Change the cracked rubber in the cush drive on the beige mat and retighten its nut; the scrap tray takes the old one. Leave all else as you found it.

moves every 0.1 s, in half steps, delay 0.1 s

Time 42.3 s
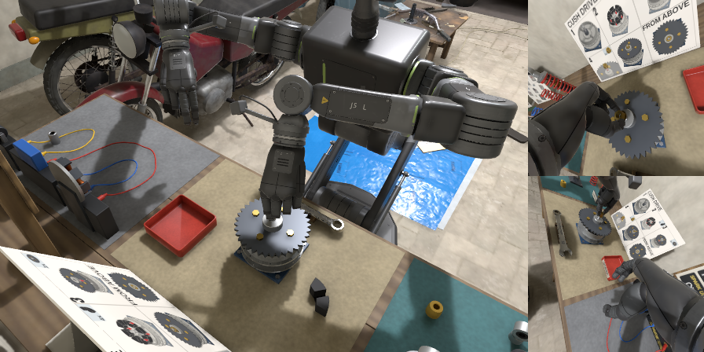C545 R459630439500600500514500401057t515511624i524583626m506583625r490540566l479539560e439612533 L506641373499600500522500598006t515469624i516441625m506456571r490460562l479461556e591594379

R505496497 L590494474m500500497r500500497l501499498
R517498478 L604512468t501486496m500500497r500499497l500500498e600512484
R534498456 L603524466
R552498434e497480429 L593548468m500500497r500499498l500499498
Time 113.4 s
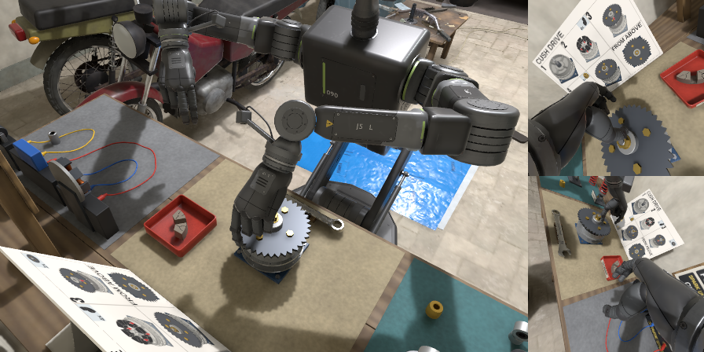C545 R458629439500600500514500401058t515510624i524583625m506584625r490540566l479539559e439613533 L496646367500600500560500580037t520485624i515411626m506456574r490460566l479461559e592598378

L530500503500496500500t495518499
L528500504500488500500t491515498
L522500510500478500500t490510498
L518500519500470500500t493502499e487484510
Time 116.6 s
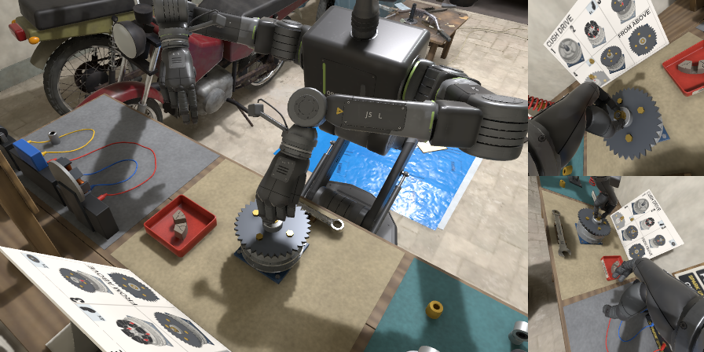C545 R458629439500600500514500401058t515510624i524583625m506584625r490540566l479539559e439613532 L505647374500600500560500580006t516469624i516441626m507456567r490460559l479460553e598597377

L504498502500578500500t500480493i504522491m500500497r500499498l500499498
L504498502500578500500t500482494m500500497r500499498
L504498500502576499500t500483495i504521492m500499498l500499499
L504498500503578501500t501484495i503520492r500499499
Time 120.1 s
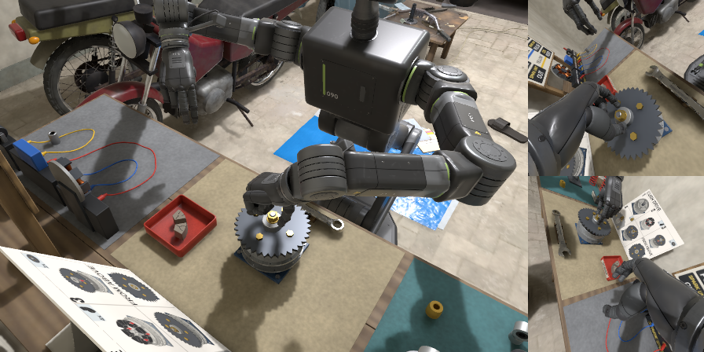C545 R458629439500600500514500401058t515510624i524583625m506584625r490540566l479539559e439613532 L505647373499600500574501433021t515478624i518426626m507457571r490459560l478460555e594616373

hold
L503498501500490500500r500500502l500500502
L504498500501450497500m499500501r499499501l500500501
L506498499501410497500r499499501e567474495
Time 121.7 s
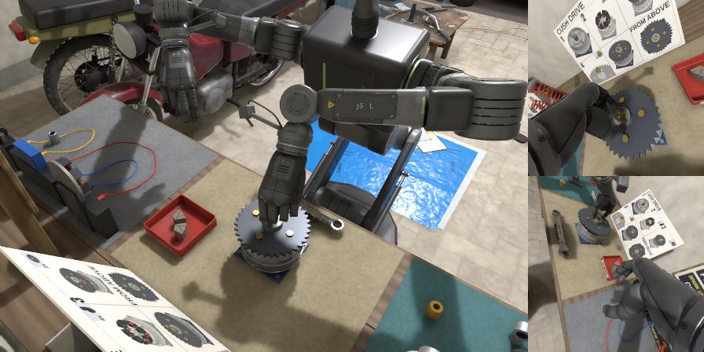C545 R458629439500600500514500401058t515510624i524583625m506584625r490540566l479539559e439613532 L504647374499600500529501596021t515478624i515428626m506457574r490460566l479461559e591589382

hold
hold
hold
hold
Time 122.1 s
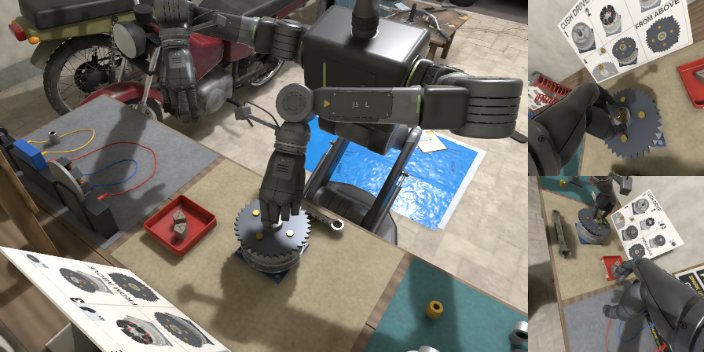C545 R458629439500600500514500401058t515510624i524583625m506584625r490540566l479539559e439613532 L505647374499600500528500596021t515478624i515428626m506457574r490460566l479461559e590589382

hold
L505498501
hold
hold
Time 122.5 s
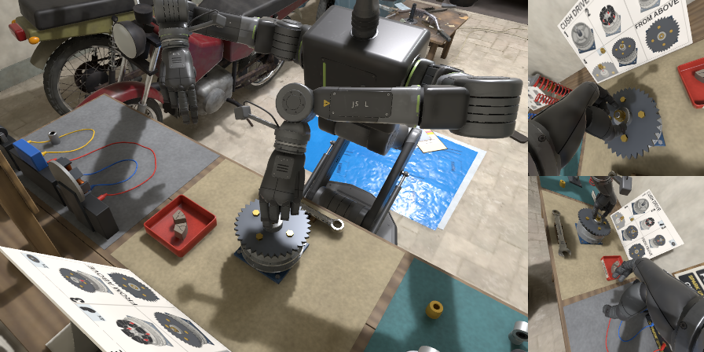C545 R458629439500600500514500401058t515510624i524583625m506584625r490540566l479539559e439613532 L505647374499600500528500596021t515478624i515428626m506457574r490460566l479461559e591589382

hold
L502498499500510500500t500496500i500505500
L502500499500520500500t500491500i500510500
L503500498500518500500t500488500i501512500
Lt500496499i500506498
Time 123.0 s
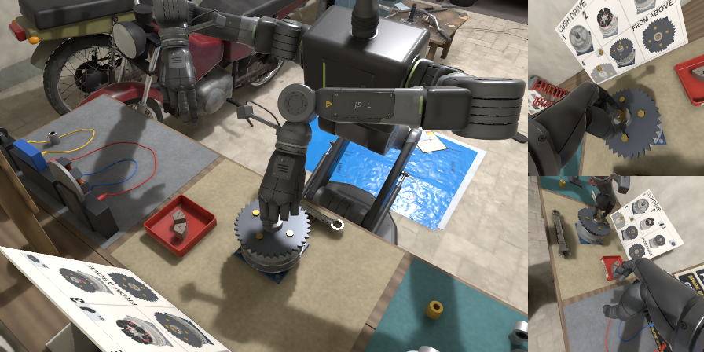C545 R458629439500600500514500401058t515510624i524583625m506584625r490540566l479539559e439613532 L505647374499600500536500593012t515472625i515435626m506457574r490460566l479461559e593590381

Lt500494498i501508497m500499498r500500498l500500499
Ll500500498
Lt501493499i501506499m500500497r500500497
Lt501493498i501507498m500500497r500499498l500500498
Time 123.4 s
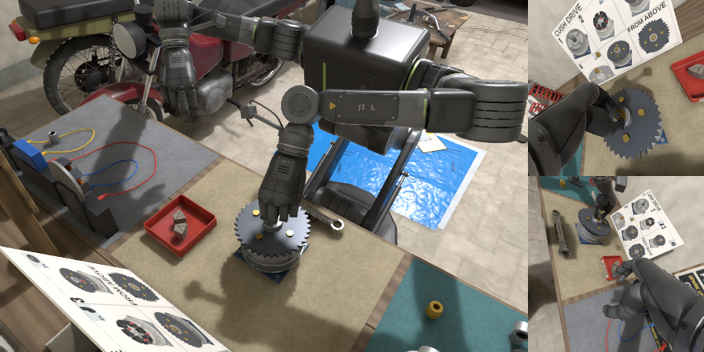C545 R458629439500600500514500401058t515510624i524583625m506584625r490540566l479539559e439613532 L505648374499600500537500593007t515469624i516439625m506456572r490460564l479461558e593590381

Lt501492498i501508498r500499498l500499498
L503498501500504500500t500490497i501510497m500500498r500499498
L503498501500526500500t500489497i501511497m500500498l500499498
L502498499500552500500t501488496i502512496r500499498
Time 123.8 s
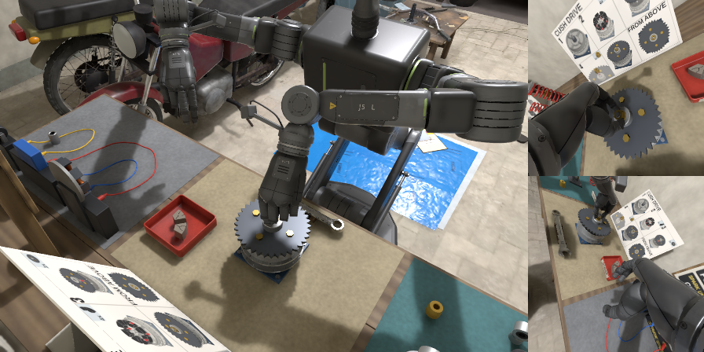C545 R458629439500600500514500401058t515510624i524583625m506584625r490540566l479539559e439613532 L505647374500600500539500592006t515469624i516439625m506456569r490459561l478460556e594590380

L502500499500568500500t501486496i502513496m500500498
L504500500500572500500t501485496i502514495l501500499e548528483
L503498501500572500500t501484495i503515495m500500498r500500499e545528485
L503498501500572500500t501483495i503516494r500500498l500500499e537532485
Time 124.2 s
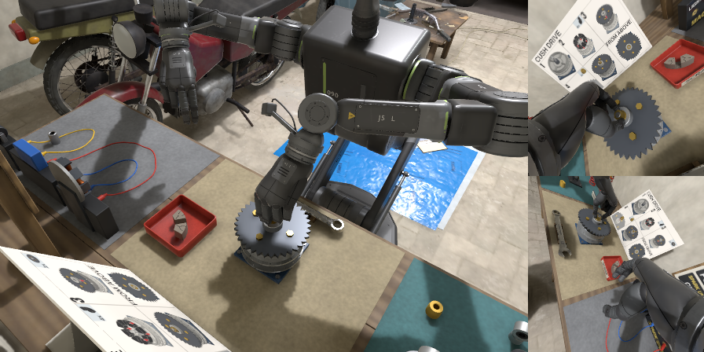C545 R458629439500600500514500401058t515510624i524583625m506584625r490540566l479539559e439614532 L505647374500600500574500567006t516468624i516440625m506456567r490458560l479459554e603595377

L503500501501570502500t500482494i503517493m500500498l500500499e527538484
L504500502501572502500t498481493i503518493e520540486
L503500501500572500500t498480493i503520492r500499499l500499499
L503500501500572500500i504522492m500500499
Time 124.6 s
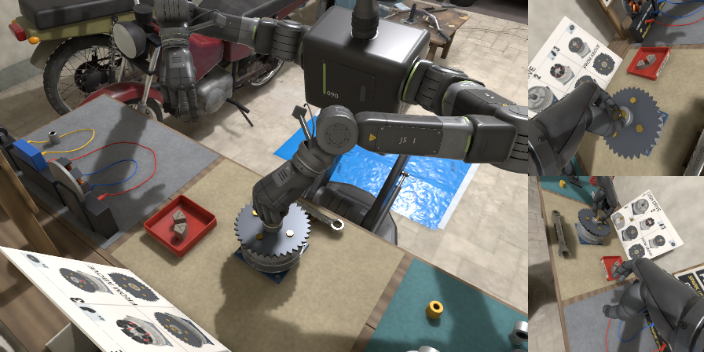C545 R458629439500600500514500401058t515510624i524583625m506584625r490540566l479539559e439613532 L506647373500600500597500525005t519468624i515439625m506456565r490458558l479459553e608603374

L504500502500572500500t497479493i504523491r500499499
L505500504502570499500t495478492i504523490m500499498r500500499l500500499
L501498502500486500500t493479491i505525489r499500498
hold
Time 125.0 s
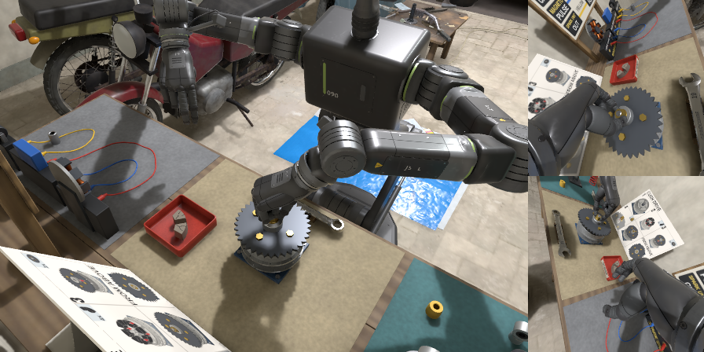C545 R458629439500600500514500401058t515510624i524583625m506584625r490540566l479539559e439613532 L506647373500600500598500482005t523466624i515439625m506455564r490457557l478458552e606609373

Lt490479491
hold
hold
Lt499484495i503518494
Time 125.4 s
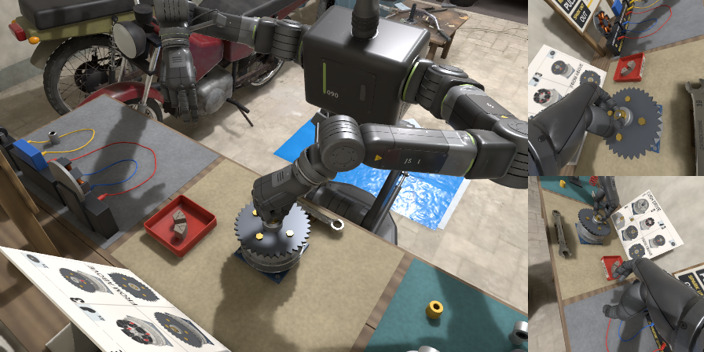C545 R458629439500600499514500401058t515510624i524583625m506584625r490540566l479539559e439613532 L506647374500600500600500503006t515468624i516440625m506455563r489458556l478459551e607606373

Lt500495499i501505499
Lt501500500i500499500
Lt500501500i500498500
Lt500501500i500498500
Lt499502500i499498500
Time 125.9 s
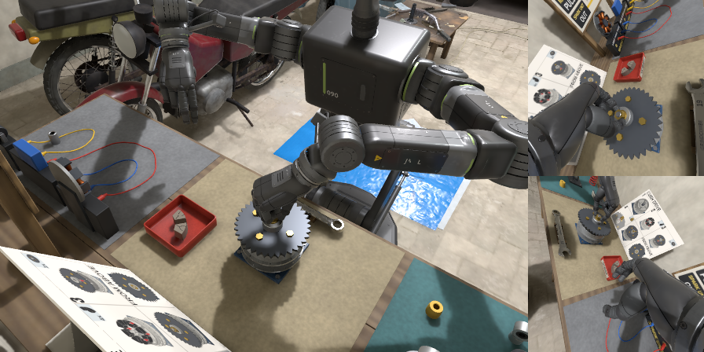C545 R458629439500600500514500401058t515510624i524583625m506584625r490540566l479539559e439613532 L506647373500600500600500503009t517470624i516437625m506455563r489458556l478459551e607606373

Lt499506500i499494500m500500502r500501502l500500501
Lt499507500i500491500m500502504r500501504
Li500490500m500501507l501503504
Li500496500m500500505r500501506l501501503
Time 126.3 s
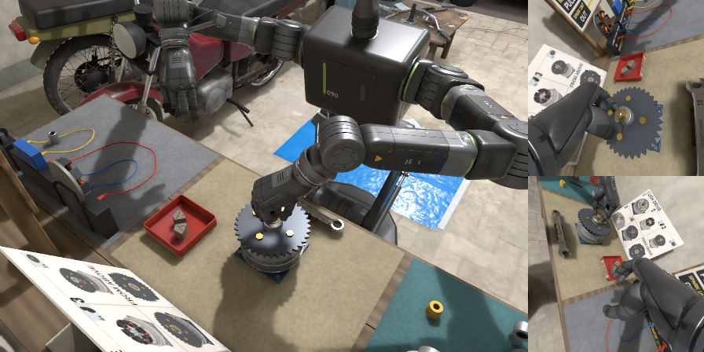C545 R458629439500600500514500401058t515510624i524583625m506584625r490540566l479539559e439613532 L506647373500600500600500503018t516476624i515430625m506456566r490459559l478459553e607606373

Li499500500m500500506l501502504
Li500502500r500501505
L503498501500492500500r500500502l501501503
L503498501500462500500m500500502r500500502
